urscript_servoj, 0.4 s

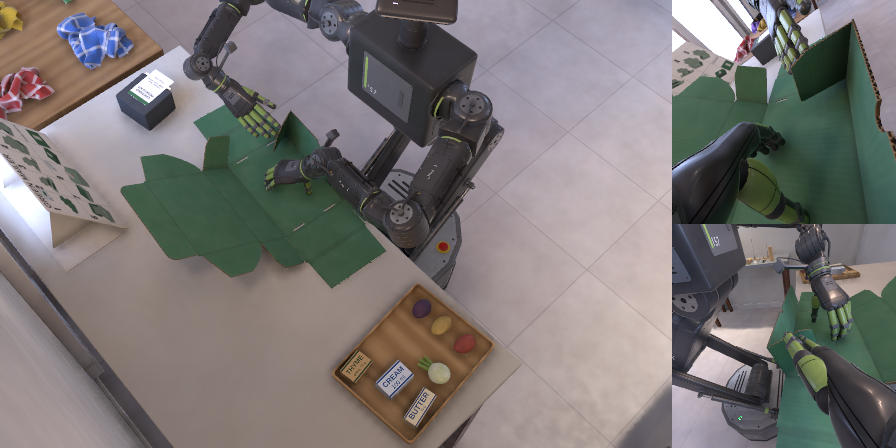R joints 25 80 -38 104 128 -89 -44, 245 -318 852, -65 12 -75, 25 97 -6, 31, tips 55 104 74, 27 145 95, 4 155 101, -18 145 98, -40 123 85. L joints 81 18 -105 114 47 -48 47, 354 -93 796, 2 -2 -100, -42 91 -3, 90, tips 15 6 124, 21 -98 125, 4 -99 126, -13 -99 121, -28 -98 106. Torso joints 349. Base. Camera 1056 772 2506, -36 -35 -87, -71 70 1
servoj([0.4301, 1.3946, -0.6699, 1.8230, 2.2270, -1.5571, -0.7744]) # right
rq_move(172) # right
set_thumb([0.055, 0.104, 0.074]) # right
set_index([0.027, 0.145, 0.095]) # right
set_middle([0.004, 0.155, 0.101]) # right
set_ring([-0.018, 0.145, 0.098]) # right
set_little([-0.040, 0.123, 0.085]) # right
servoj([1.4218, 0.3080, -1.8297, 1.9825, 0.8228, -0.8341, 0.8218]) # left
rq_move(17) # left
set_thumb([0.015, 0.006, 0.124]) # left
set_index([0.021, -0.098, 0.125]) # left
set_middle([0.004, -0.099, 0.126]) # left
set_ring([-0.013, -0.099, 0.121]) # left
set_little([-0.028, -0.098, 0.106]) # left
set_torso([0.349])
set_base([0.000, 0.000, 0.0000])

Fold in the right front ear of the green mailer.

servoj([0.4302, 1.3923, -0.6708, 1.8262, 2.2273, -1.5567, -0.7693]) # right
rq_move(170) # right
set_middle([0.004, 0.155, 0.100]) # right
set_little([-0.040, 0.123, 0.084]) # right
servoj([1.3841, 0.3148, -1.8452, 1.9717, 0.7778, -0.8170, 0.8322]) # left
rq_move(57) # left
set_thumb([0.020, -0.011, 0.127]) # left
set_middle([0.004, -0.095, 0.126]) # left
set_ring([-0.012, -0.099, 0.122]) # left
set_little([-0.028, -0.099, 0.106]) # left
set_base([0.000, 0.000, -0.0005])
